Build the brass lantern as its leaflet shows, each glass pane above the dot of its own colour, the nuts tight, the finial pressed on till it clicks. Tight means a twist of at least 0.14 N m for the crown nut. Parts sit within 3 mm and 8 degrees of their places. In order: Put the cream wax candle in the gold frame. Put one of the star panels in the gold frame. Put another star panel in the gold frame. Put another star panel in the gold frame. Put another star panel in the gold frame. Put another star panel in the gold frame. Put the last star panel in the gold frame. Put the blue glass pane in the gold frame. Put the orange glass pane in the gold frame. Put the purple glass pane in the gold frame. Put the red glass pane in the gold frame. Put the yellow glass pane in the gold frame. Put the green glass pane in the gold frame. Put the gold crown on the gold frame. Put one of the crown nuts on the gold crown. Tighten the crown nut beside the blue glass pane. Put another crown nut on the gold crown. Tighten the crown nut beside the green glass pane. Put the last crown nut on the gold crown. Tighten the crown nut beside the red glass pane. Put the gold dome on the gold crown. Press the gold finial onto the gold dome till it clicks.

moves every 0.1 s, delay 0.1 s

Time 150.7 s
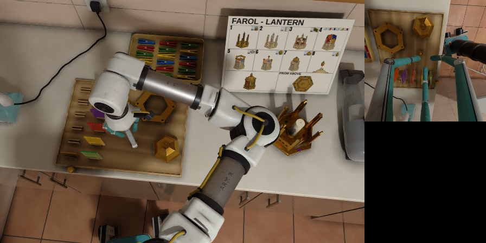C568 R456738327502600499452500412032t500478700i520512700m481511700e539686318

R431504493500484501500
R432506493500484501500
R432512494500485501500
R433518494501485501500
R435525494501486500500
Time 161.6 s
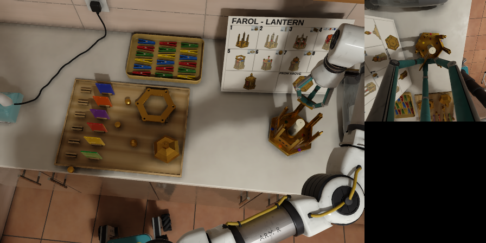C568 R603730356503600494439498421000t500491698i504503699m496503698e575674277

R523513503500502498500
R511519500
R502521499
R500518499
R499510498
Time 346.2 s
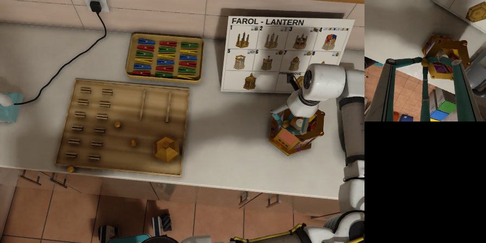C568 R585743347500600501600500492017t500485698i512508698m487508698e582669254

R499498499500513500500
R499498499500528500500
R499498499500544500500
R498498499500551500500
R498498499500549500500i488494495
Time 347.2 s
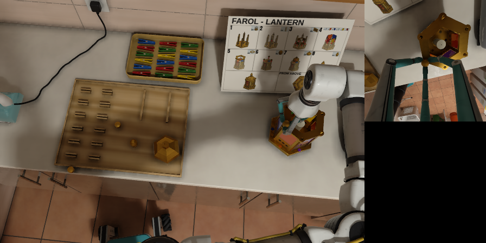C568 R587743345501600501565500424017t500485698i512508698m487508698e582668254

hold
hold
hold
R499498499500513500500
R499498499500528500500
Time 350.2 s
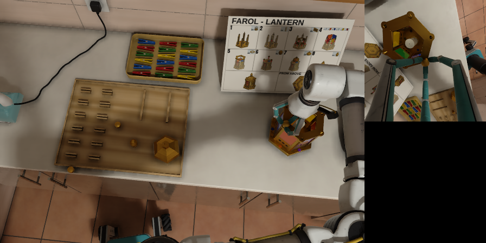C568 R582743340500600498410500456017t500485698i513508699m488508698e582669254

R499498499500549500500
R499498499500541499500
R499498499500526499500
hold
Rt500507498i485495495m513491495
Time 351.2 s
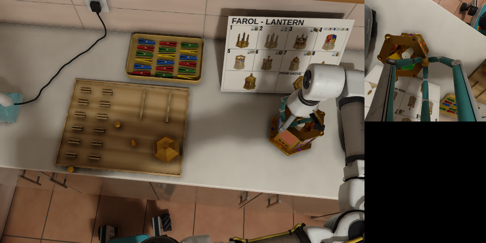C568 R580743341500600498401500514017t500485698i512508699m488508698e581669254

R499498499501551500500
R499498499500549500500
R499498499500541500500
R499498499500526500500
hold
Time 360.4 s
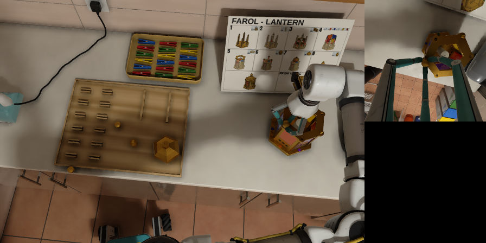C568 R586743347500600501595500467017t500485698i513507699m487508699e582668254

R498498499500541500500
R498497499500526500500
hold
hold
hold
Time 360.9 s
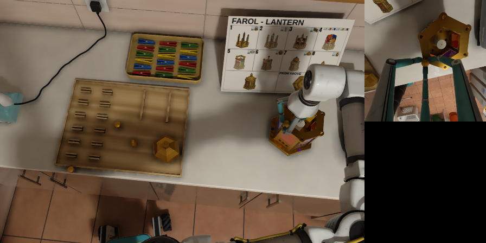C568 R586743344501600501565500424017t500485698i513507699m487508698e582668254

hold
R498497499500513499500
R498497499500528499500
R498497499500543499500
R498497500501551500500
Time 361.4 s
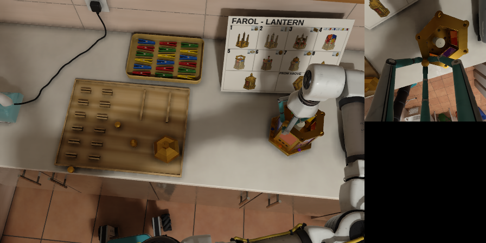C568 R586743344501600500555499417017t500485698i513507698m487508698e581668254

R498497500501549500500i486493495e501504502
R499497499501541500500e500505501
R498497499500526500500
hold
hold
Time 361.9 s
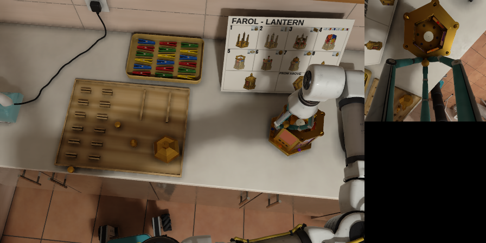C568 R586743342501600500496500400017t500485698i513507699m487507698e582669254

hold
hold
R499497499501513500500
R499497499501528500500
R499497499500544500500
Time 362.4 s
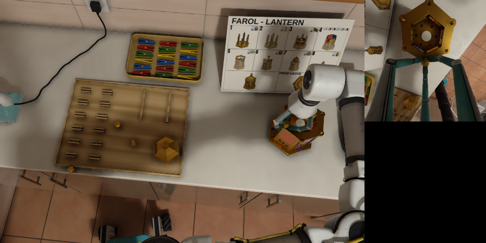C568 R585743341501600500481500402017t500485698i513507699m487507698e582669254

R499497499500552500500
R499497500500549500500
R499497499500541500500
R499497499500526500500
Rt500508498i486491494m512490495
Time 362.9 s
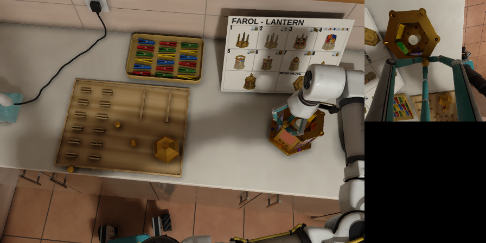C568 R583743340501600499427500432017t500485698i513507699m488507698e582669254

hold
hold
hold
R499498499500513499500
R499498499500528499500
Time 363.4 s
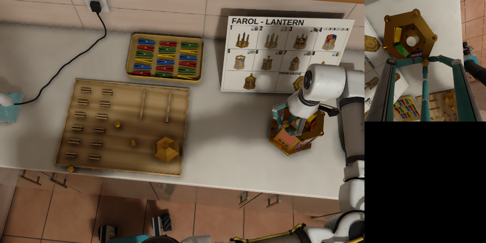C568 R583743340500600499424499435017t500485698i513507699m488507698e582669254

R499497499500544499500
R499497499500551500500
R499497499500549500500
R499497499501541500500
R499497499500526500500
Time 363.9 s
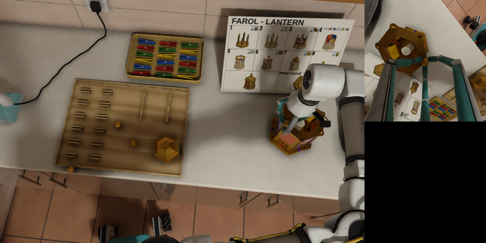C568 R580743341500600498400500496017t500484699i514506699m488507698e582669254

R499497499500513500500
hold
hold
hold
R499497499501513500500t500506498i491496496m506493497
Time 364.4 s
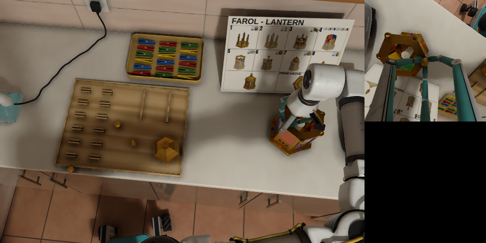C568 R580743341500600498400500508017t500484699i514506699m488506698e581669254

R499497499501528500500
R499497498500544500500i489496496m507493497
R499497499500551500500t500507498i488495496m508493497
R499497499500549500500
R499497499500541500500i489494496m509493496
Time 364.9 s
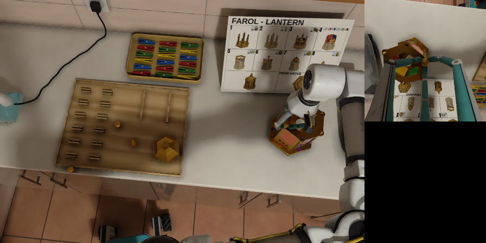C568 R578743343499600499419500559017t500484699i513507698m487506699e581668254

R499497499500526500500
R499497499500513500500
hold
hold
hold
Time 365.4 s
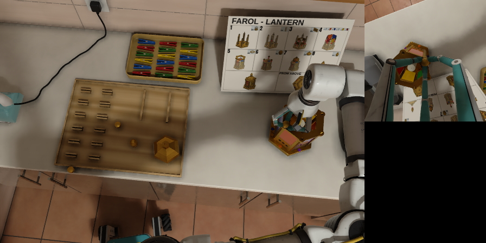C568 R578743344499600499435500576017t500484699i513507698m487506699e581668254

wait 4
R499496498
hold
hold
R499497498500513500500t500508498i489493496m510493496
R499497498500526499500t500509497i487492495m512492495
R499497498500536499500
R498497498500536500500t500507498i490494496m509493497
R498497498500526500500t500502500i496498499m503498499
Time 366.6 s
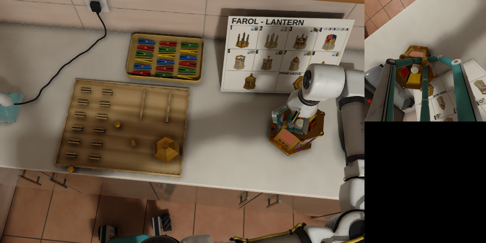C568 R578743345499600499458500591017t500484699i513506698m488507699e581668254

Rt500499500i501500500m499500500
R499497499500505500500t500499500i501501500m499500500
Rt500498500i502501500m498500500
R499498499t500497500i502501500
Rt500495500i504503500m496503500
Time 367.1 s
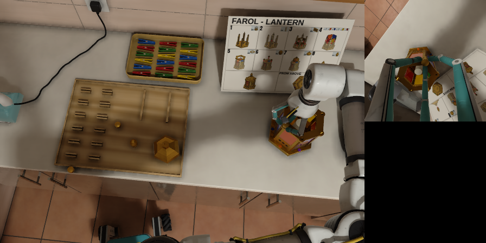C568 R579743346499600499475500597023t500481699i516508699m485508699e581668254

Rm495503500
Ri503503500m496503500
Rt500499500
R499499499500498500500
R499499499500487500500
R498499499500472500500
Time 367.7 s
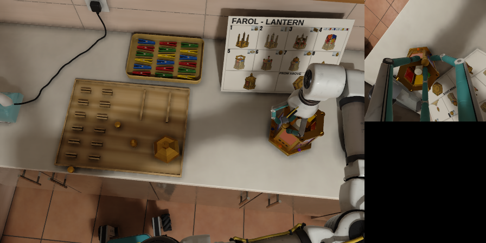C568 R579743346499600499474500597033t500477699i520511699m480511699e581668254

R498498499500454500500
R498498498501440500500
R499498498501431500500
R499499498500427500500
R499499499500426500500
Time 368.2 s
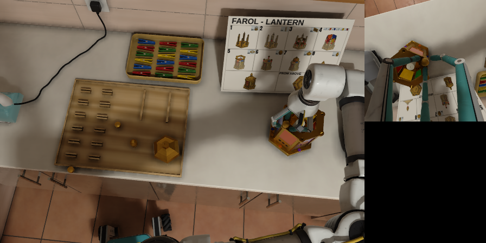C568 R579743342499600499416500554033t500477699i520511699m480511699e581667254

R499499499500426500500
R499499499500426500500
R499498499500426500500
R498498499500426500500
R498498499501426500500e501505501
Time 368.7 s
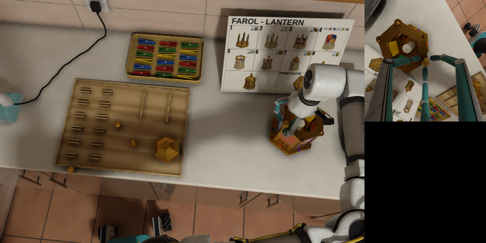C568 R582743340500600498412499452033t500477699i520511699m480511699e581667255

R499499498501426500500
R499498498501426500500
R499499498500426499500
R499498499500426499500
R499498499500426500500
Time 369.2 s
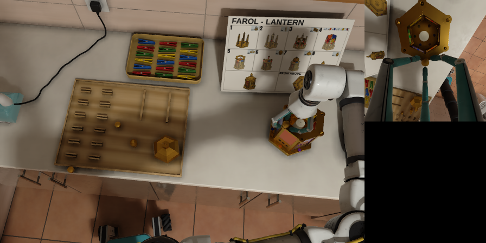C568 R585743341501600500489500401033t500477699i520511699m480511699e582668254

R499498499500427500500
R499499499500427500500
R499499499500426500500
R499498499500426500500
R499498499500426500500
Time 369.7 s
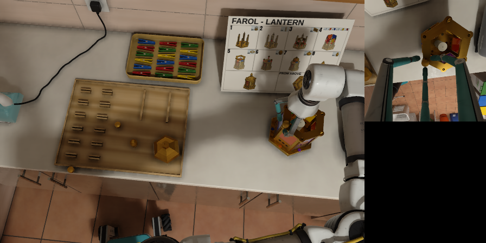C568 R586743346501600501588500452033t500477699i520511699m480511699e581668254

R499498498500426500500
R499498498500426500500
R498498498500426500500
R498498499500428500500
R498499499500439500500
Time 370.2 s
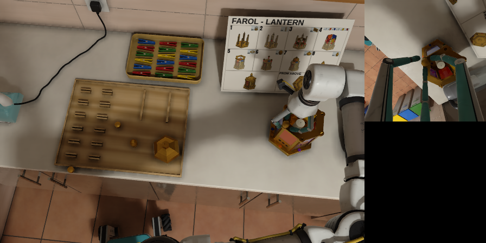C568 R583743348500600501585500553033t500477699i520511699m480511699e581667254

R499498499500454500500t500501500i499500500m501499500e500506502
R499498499500472500500t500503499i496498499m504498499
R499498499t500501500i499500500m501500500
Rt500502499i497498499m504498499
Rt500506499i492496498m508495498
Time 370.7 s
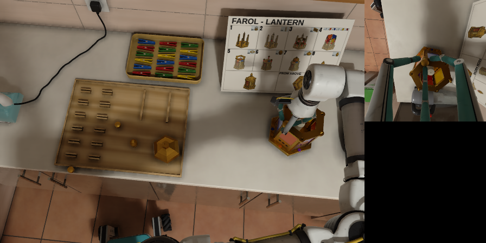C568 R580743348499600501546500589029t500479699i518510698m482510699e581668254

Rt500503501i498499501m503498501
Rt500506502i495497502m502499502
Rt500498501i501500501m500500501
Rt500505498i493496498m509495497
Rt500508497i490494496m512493495
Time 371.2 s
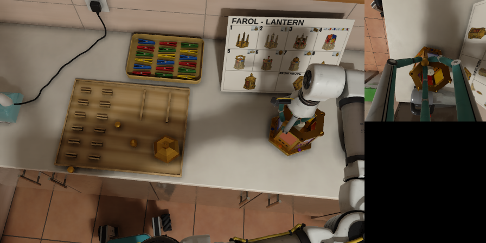C568 R580743348499600501546500589018t500484699i513508699m487507699e581668254

Rt500505498i494497498m507496497
Ri493496497m508496497
Rt500506498i492495497m510495497
Ri491494496m511494496
Ri491495497
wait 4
R498499498
hold
hold
R498499499500513500500
R498499499500528500500
R498499499500544500500
R498499498500551500500t500507498i489494496m512493496
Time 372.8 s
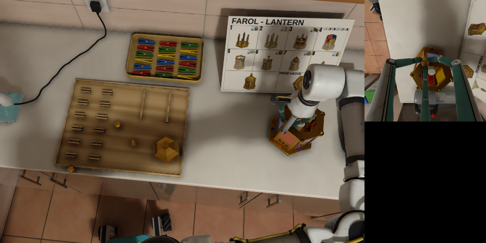C568 R581743348499600501556500583017t500485698i512507699m487508699e581668254

R498499498500549500500t500508498i487493495m513491495
R498499499500541500500t500509497i485492494m515490494
R498499499500526500500m514489494
Ri485493494
hold
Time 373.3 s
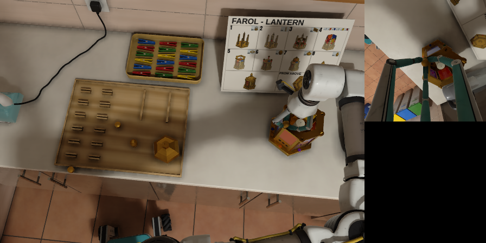C568 R583743348500600501595500532016t500486698i513507699m488508699e581668254

hold
hold
R498498499501511500500
R498498499501522500500
R499499499500530500500
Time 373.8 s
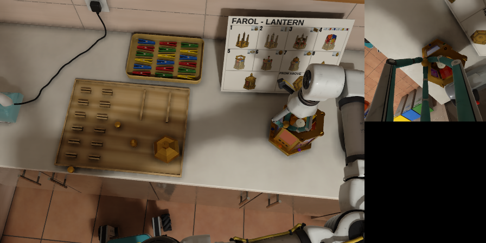C568 R584743348500600501596500528016t500486698i512507698m488508699e581668254

R498499499500531500500
R498499499500522500500
hold
hold
hold
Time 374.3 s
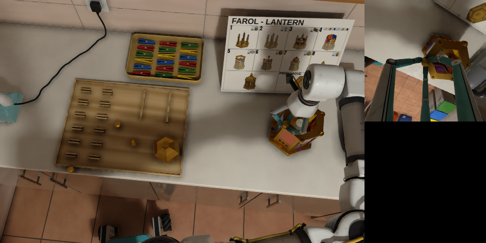C568 R585743347500600501600500493016t500486698i512507698m488508699e581668254

Ri484493494
R498498499500500500500
hold
hold
R499499499500513500500
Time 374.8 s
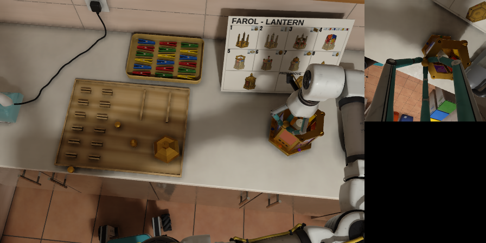C568 R585743347500600501600500492016t500486698i512508699m487508699e581668254

R499499498500528500500
R499499498501544500500
R499498499501551500500
R499498499501549500500
R498499499500541500500t500506498i487495495m512491495
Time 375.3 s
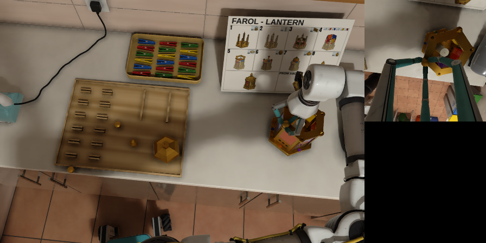C568 R586743346501600501585500447016t500485698i512508698m487508699e581667254

R498499499500526500500t500504499i489496496m510492496
R498499499500513500500
Rt500505499m511492496
Rt500507498i487494495m512491495
Rt500508498i485494495m514491495
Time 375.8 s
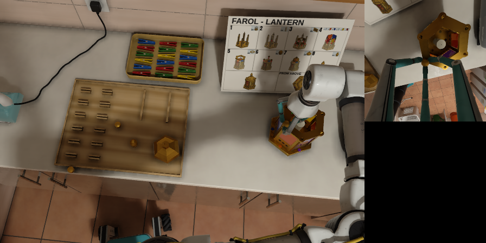C568 R587743344501600501565500424017t500485698i512508699m487508699e581667254

Ri484493494m515490494
R498499499500507500500
R498499499500520500500
R498498499500536500500
R498498499500548500500
R498498499500551500500e501505501
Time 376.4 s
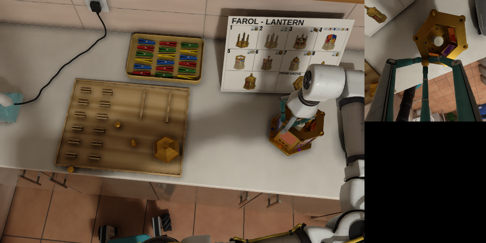C568 R586743343501600500537500407016t500485698i512508699m488507699e581667254

R498498499500546500500
R498499499500534500500
R499499499500519500500
hold
hold
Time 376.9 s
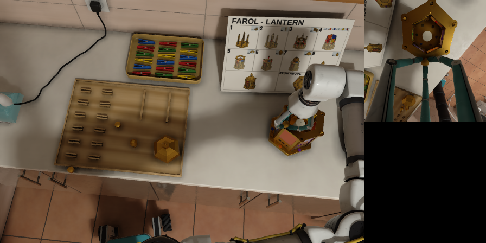C568 R586743341501600500493500400016t500485699i512508699m488507699e582668254

hold
R498499499500514499500
R498499499500528499500
R498499499500544500500i486494495m512491495
R499498499501551500500t500509497i484493494m514491494
